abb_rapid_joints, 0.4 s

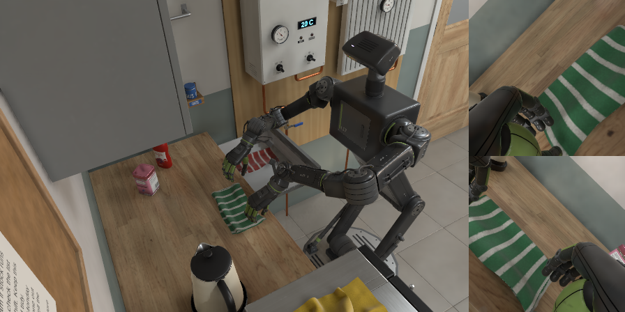R joints 31 41 -28 117 35 -75 26, 518 -194 975, 18 5 -98, 95 26 19, 50, tips 15 15 125, 21 79 125, 4 79 125, -13 80 122, -28 82 109. L joints 96 21 -113 100 48 -60 88, 536 18 952, 6 -1 -100, -98 17 -6, 28, tips 15 -26 124, 21 -69 126, 4 -70 125, -13 -68 122, -28 -70 109. Torso joints 464. Base. Camera 939 875 2002, -28 -73 -62, -90 43 -9
T_ROB_R: MoveAbsJ [31.5,40.7,-28.4,116.9,35.0,-74.6,26.2], vmax, fine, tool0;
T_ROB_R: g_MoveTo 49.7;
T_ROB_R: Set_thumb [14.9,14.6,124.6];
T_ROB_R: Set_index [21.2,79.3,125.2];
T_ROB_R: Set_middle [4.1,79.4,125.5];
T_ROB_R: Set_ring [-12.5,79.5,121.8];
T_ROB_R: Set_little [-27.6,81.8,109.4];
T_ROB_L: MoveAbsJ [96.0,20.9,-112.6,99.9,47.8,-60.0,87.7], vmax, fine, tool0;
T_ROB_L: g_MoveTo 28.3;
T_ROB_L: Set_thumb [14.9,-26.4,124.1];
T_ROB_L: Set_index [20.7,-69.1,125.5];
T_ROB_L: Set_middle [4.0,-70.2,125.4];
T_ROB_L: Set_ring [-12.9,-67.5,122.0];
T_ROB_L: Set_little [-27.8,-69.8,109.1];
Set_torso [464.0];
Set_base [0.0,0.0,0.0];

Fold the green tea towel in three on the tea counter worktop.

T_ROB_R: MoveAbsJ [29.2,41.4,-27.8,118.1,34.1,-72.6,26.7], vmax, fine, tool0;
T_ROB_R: g_MoveTo 50.0;
T_ROB_R: Set_thumb [15.0,14.4,124.6];
T_ROB_R: Set_index [21.1,79.5,125.2];
T_ROB_R: Set_middle [4.1,79.5,125.4];
T_ROB_R: Set_ring [-12.5,79.7,121.8];
T_ROB_R: Set_little [-27.6,81.9,109.4];
T_ROB_L: MoveAbsJ [93.9,19.9,-113.4,98.2,46.7,-59.6,88.6], vmax, fine, tool0;
T_ROB_L: g_MoveTo 15.7;
T_ROB_L: Set_thumb [15.6,-35.9,121.8];
T_ROB_L: Set_index [20.7,-62.9,123.9];
T_ROB_L: Set_middle [4.0,-66.2,124.3];
T_ROB_L: Set_ring [-12.9,-67.4,122.0];
T_ROB_L: Set_little [-27.7,-70.0,109.0];
Set_base [-0.1,0.0,0.0];
